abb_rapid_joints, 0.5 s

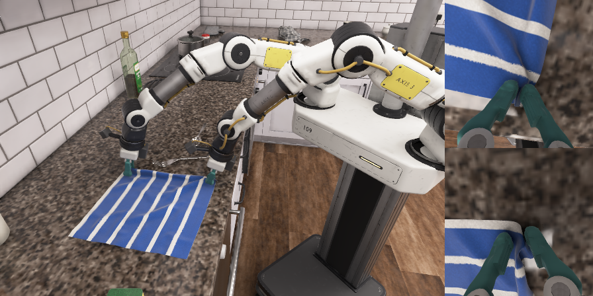R joints 23 69 7 55 -16 43 24, 617 -389 16, 21 -15 -97, -57 -82 0, 15. L joints -41 56 7 81 -12 26 7, 437 -211 15, 20 -22 -95, -73 -68 0, 4. Torso joints 742. Camera 785 332 557, -48 -67 -56, -81 58 0
T_ROB_R: MoveAbsJ [23.0,68.8,7.3,54.6,-15.6,42.9,23.7], vmax, fine, tool0;
T_ROB_R: g_MoveTo 15.0;
T_ROB_L: MoveAbsJ [-40.8,55.8,7.2,81.0,-11.9,26.4,6.8], vmax, fine, tool0;
T_ROB_L: g_MoveTo 3.9;
Set_torso [742.2];

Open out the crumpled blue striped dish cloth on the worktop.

T_ROB_R: MoveAbsJ [22.9,69.0,7.3,54.6,-15.6,42.9,23.8], vmax, fine, tool0;
T_ROB_R: g_MoveTo 0.0;
T_ROB_L: MoveAbsJ [-40.9,56.0,7.2,80.8,-11.9,26.5,6.8], vmax, fine, tool0;
T_ROB_L: g_MoveTo 0.0;
